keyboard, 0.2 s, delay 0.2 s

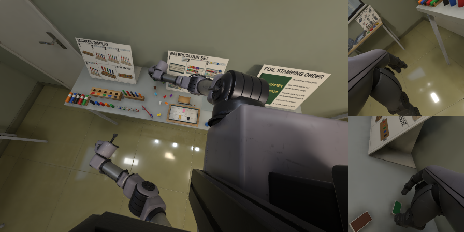R -169 843 626, -1 100 0, -72 -1 69, 25, tips 15 18 124, 23 74 125, 5 44 74, -11 40 66, -27 38 59. L -449 828 59, 0 100 0, 98 0 -19, 96, tips 15 12 123, 26 -105 124, 5 -106 125, -16 -106 122, -40 -102 103. Base. Camera 887, 0 95 31, 100 0 0

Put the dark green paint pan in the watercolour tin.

R> s1
